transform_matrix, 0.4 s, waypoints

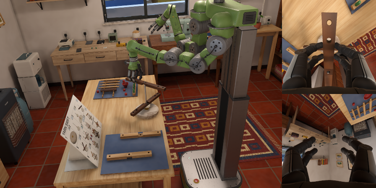R 364 -654 467, 54 -47 -69, 66 75 0, 70, tips 18 -43 147, 18 43 146, -18 43 146, -18 -43 147. L 554 -135 252, -1 1 -100, -66 -75 0, 23, tips 19 19 146, 18 -21 146, -18 -20 146, -18 19 146. Base. Camera 538 1445 1032, -1 -87 -50, -100 5 -7
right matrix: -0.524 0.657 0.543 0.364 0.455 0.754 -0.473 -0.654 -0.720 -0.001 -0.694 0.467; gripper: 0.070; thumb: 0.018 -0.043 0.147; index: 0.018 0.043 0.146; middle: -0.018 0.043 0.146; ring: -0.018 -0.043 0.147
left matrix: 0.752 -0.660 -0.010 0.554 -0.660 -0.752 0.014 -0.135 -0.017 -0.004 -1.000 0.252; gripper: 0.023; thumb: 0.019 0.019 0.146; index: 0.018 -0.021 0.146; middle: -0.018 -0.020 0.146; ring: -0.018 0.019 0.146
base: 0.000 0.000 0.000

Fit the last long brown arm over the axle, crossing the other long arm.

right matrix: -0.524 0.657 0.542 0.364 0.455 0.754 -0.474 -0.654 -0.720 -0.002 -0.694 0.466; thumb: 0.018 -0.042 0.147
left matrix: 0.754 -0.657 -0.012 0.554 -0.657 -0.754 0.015 -0.134 -0.018 -0.003 -1.000 0.133; gripper: 0.009; thumb: 0.018 -0.005 0.135; index: 0.018 0.013 0.129; middle: -0.018 0.016 0.127; ring: -0.018 -0.012 0.131
